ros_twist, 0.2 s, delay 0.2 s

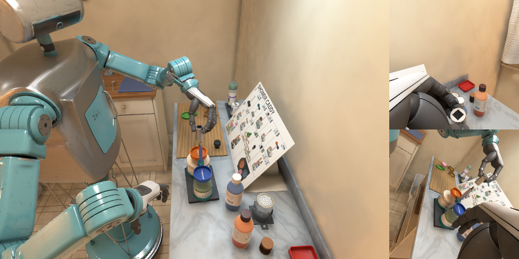R 334 -381 252, 0 0 -100, 50 86 0, 85, tips 15 -3 124, 22 97 125, 4 97 125. L 482 -121 303, -20 -61 -77, -95 31 1, 19, tips 15 -28 124, 21 -61 126, 4 -62 126. Base. Camera 448 -691 787, 2 76 -65, 100 -5 -3

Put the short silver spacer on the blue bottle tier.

right_twist: {linear: {x: 0.000, y: 0.000, z: 0.000}, angular: {x: 0.00, y: 0.00, z: 0.00}}
right_gripper: {position: 0.085}
right_thumb: {thumb_x: 0.000, thumb_y: 0.000, thumb_z: 0.000}
right_index: {index_x: 0.000, index_y: 0.000, index_z: 0.000}
right_middle: {middle_x: 0.000, middle_y: 0.000, middle_z: 0.000}
left_twist: {linear: {x: 0.000, y: 0.000, z: 0.000}, angular: {x: 0.00, y: 0.00, z: 0.00}}
left_gripper: {position: 0.004}
left_thumb: {thumb_x: 0.000, thumb_y: 0.000, thumb_z: 0.000}
left_index: {index_x: 0.000, index_y: 0.000, index_z: 0.000}
left_middle: {middle_x: 0.000, middle_y: 0.000, middle_z: 0.000}
cmd_vel: {linear: {x: 0.000, y: 0.000}, angular: {z: 0.00}}
